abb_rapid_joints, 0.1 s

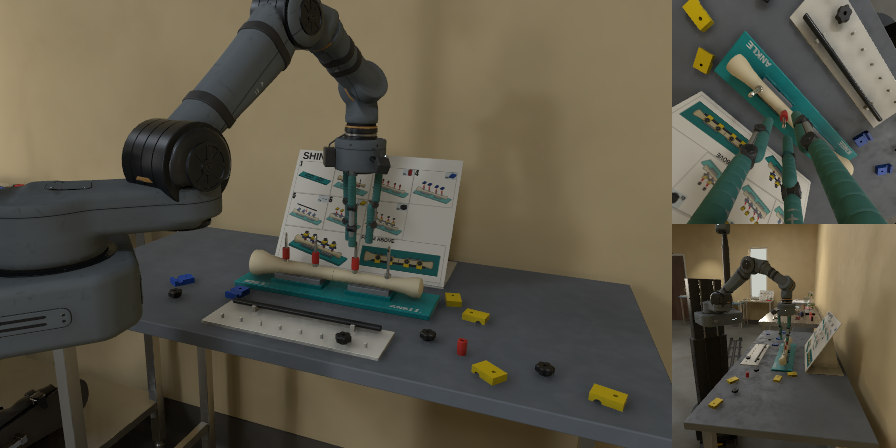R joints 2 -30 40 82 -18 68 -122, 593 201 982, 0 1 -100, -75 -66 0, 35. Torso joints 799. Base. Camera 109 -679 1273, 43 87 -26, 90 -44 2
MoveAbsJ [1.6,-29.9,40.5,81.9,-18.0,67.7,-121.7], vmax, fine, tool0;
g_MoveTo 34.6;
Set_torso [799.0];
Set_base [0.0,0.0,0.0];

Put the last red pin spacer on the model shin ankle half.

MoveAbsJ [3.3,-28.6,38.3,81.6,-19.1,71.1,-125.7], vmax, fine, tool0;
